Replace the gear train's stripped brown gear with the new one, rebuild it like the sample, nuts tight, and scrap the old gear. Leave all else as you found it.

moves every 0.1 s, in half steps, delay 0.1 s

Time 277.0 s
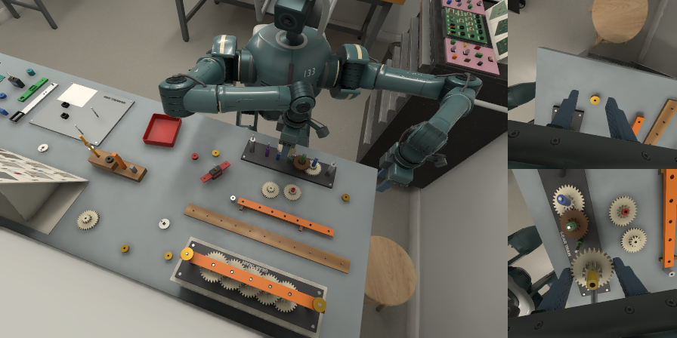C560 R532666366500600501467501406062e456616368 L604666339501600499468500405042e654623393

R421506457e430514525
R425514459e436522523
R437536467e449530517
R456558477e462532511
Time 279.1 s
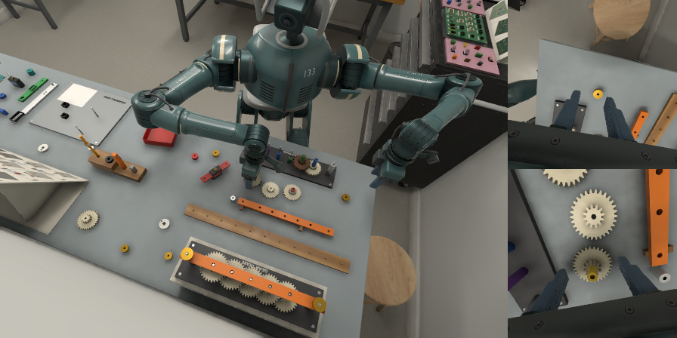C560 R509689354500600500467501406077e435632373 L598666342501600499468499405034e652622391

R490408514 L402502555
R480418528501500502469 L402502555
R469442552e469468533 L402500555
R461468572e456480542 L401500556
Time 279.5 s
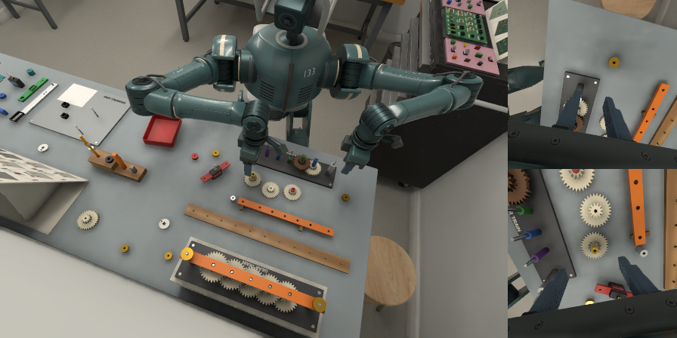C560 R507670357500600500467500406076e433623376 L578666354501600499468499405034e644616385

R453488581e447496547 L403502557
R451500581e445504551 L412506551
R457502572 L437518535
R467500558 L463528520
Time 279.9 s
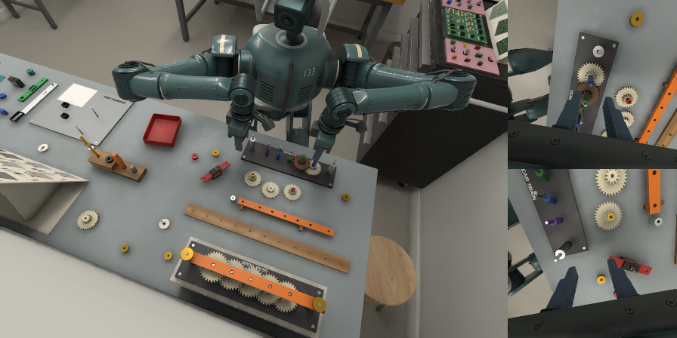C560 R498666371500600500467500406046e423621386 L559666365501600499468500405034e630609376

R482502534 L484524508
R493502512
hold
hold
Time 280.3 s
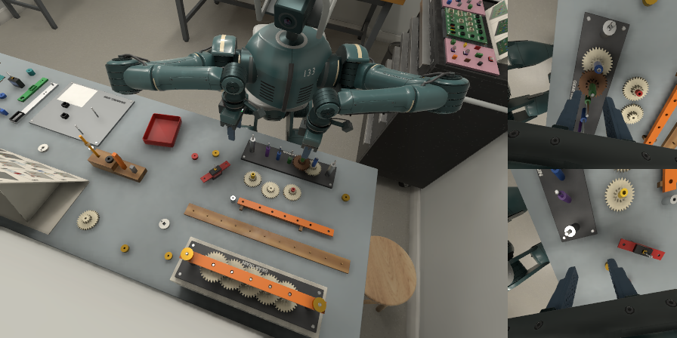C560 R492666381500600500467500406046e418622392 L552671369501600499468500405034e625609373

L500524500
L499546498e495514489
L500548500e493514490
L500536500e497512492
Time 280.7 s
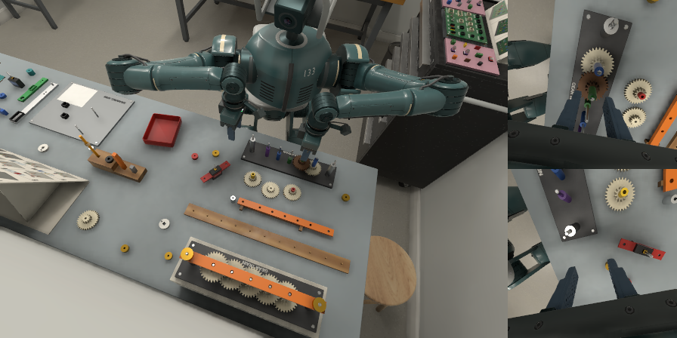C560 R492666381500600501467501406046e418622392 L552674368501600499468500405034e625611372

L500520500
L500506500
hold
L500500500500500500466
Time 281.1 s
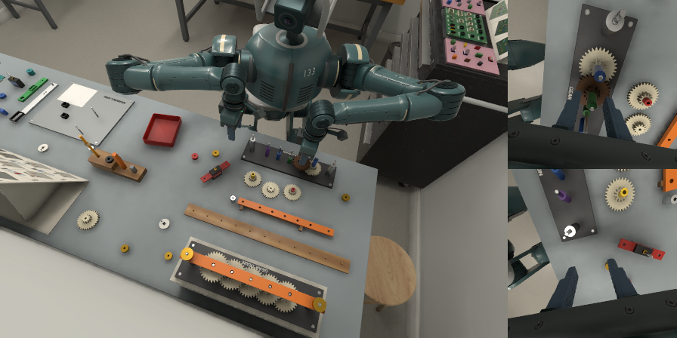C560 R492666381500600501467501406046e418622392 L552681368501600499468500405034e624613371

hold
hold
hold
hold
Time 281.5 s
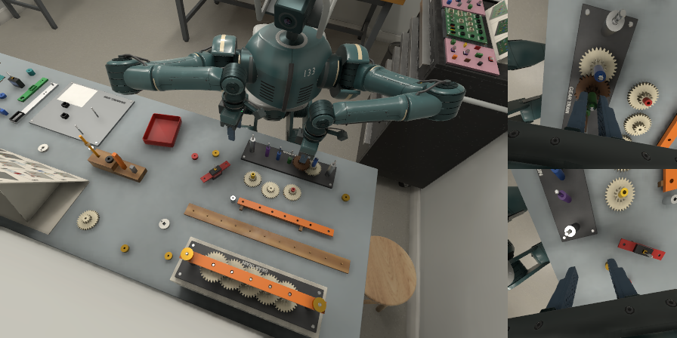C560 R492666381500600501467501406046e418622392 L552681368501600499468500405014e624613371

hold
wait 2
L502478499
L502454499
L502442499
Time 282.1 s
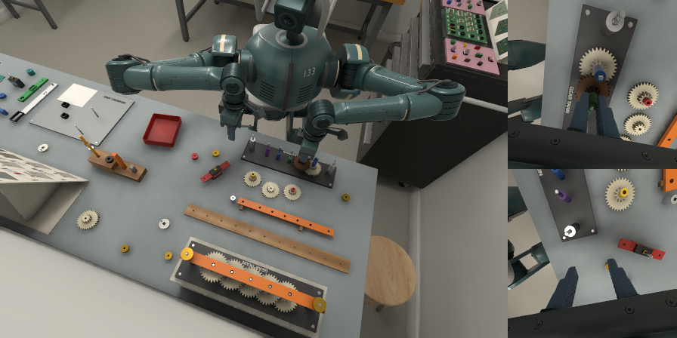C560 R492666381500600501467501406046e418622392 L552679368501600499468500405013e625612371

L502440499
L505440497
L510444493
L531460482e526492521
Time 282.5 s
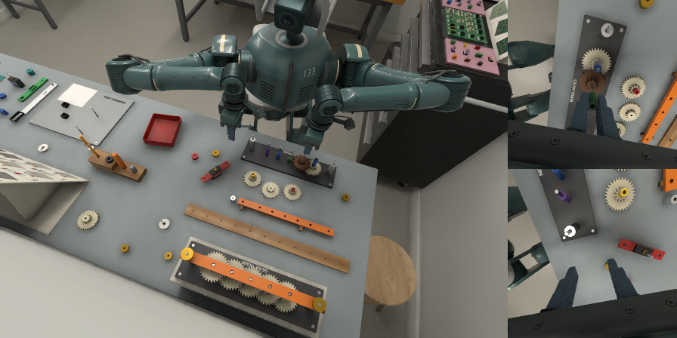C560 R492666381500600501467501406046e418622392 L552666368501600499468499405013e626608375

R506500498 L556476468e544506526
R536498493 L579492457e562524531
R568498483 L594500450e568534534
R593500477 L600502445e564536534
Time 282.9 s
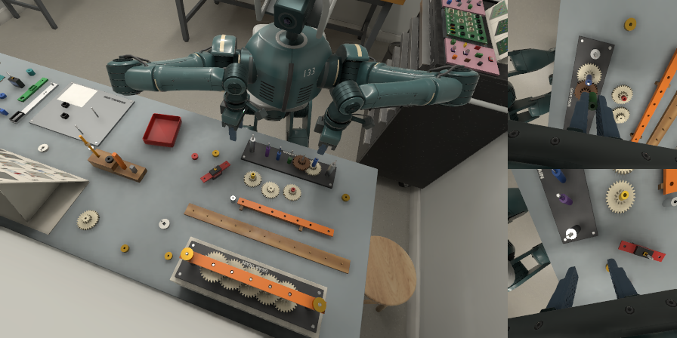C560 R495666380500600501467501406046e421621389 L563660362500600499468500405013e635609380

R603502475 L598502445e554532534
R609502476 L598500445e547530534
R610502475 L597500447e538526532
R612502473 L593500448
